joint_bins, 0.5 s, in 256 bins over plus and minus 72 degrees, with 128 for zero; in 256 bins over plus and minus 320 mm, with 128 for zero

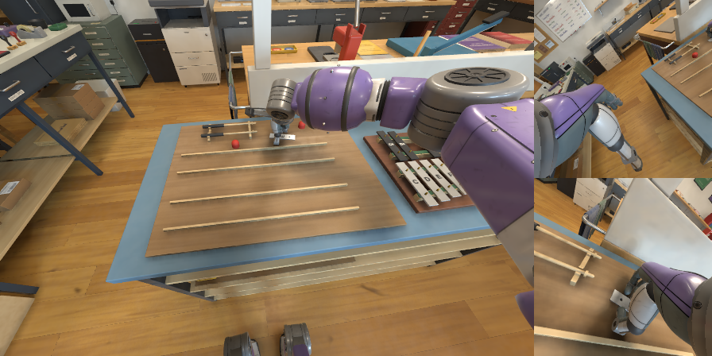R joints 114 27 -101 80 50 -66 81, 658 -117 5, 1 -1 -100, 96 -26 1, 16, tips 17 25 106, 17 69 107, 6 43 75, -10 40 66. L joints 126 107 -63 119 96 -85 14, 352 444 262, 0 0 -100, -100 0 0, 96, tips 15 12 123, 21 -106 124, 4 -106 125, -13 -107 122. Torso joints 398. Base. Head -8 52. Camera 172 -11 410, 61 -9 -79, -14 -99 0

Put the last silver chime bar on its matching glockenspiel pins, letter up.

128 128 128 128 128 128 128 23 128 130 128 128 126 128 128 128 128 128 128 128 128 128 128 128 128 128 128 255 128 128 128 128 128 128 128 128 128 128 128 128 128 128 128 128 128 128
